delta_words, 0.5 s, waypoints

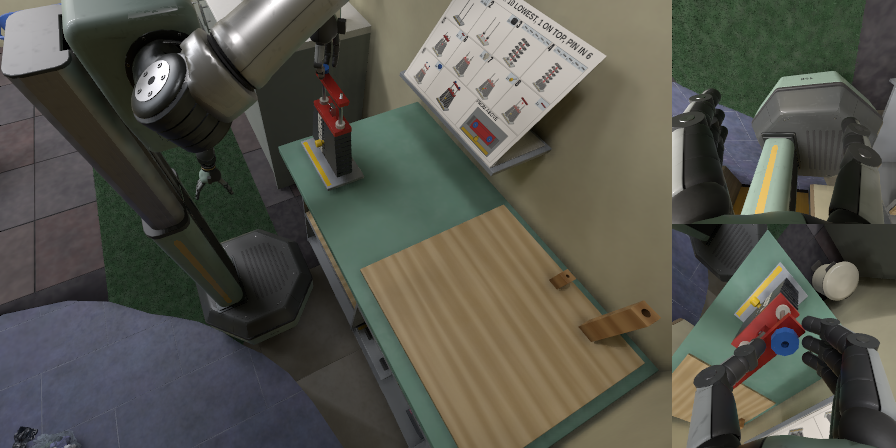R -23 545 834, 1 100 3, 24 -3 97, 40, tips 0 -30 145, 23 28 147, 0 28 146, -23 28 147. L -550 1230 893, -10 98 -18, 97 13 18, 126, tips 0 76 145, 23 -74 147, 0 -74 147, -23 -74 147. Base. Camera 1701, 2 86 51, 100 -2 0

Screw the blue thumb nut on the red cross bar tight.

R left 1 down 1 away 2 ccw 66 open 1t500500500i500500500m500500500r500500500 L right 0 B500500500
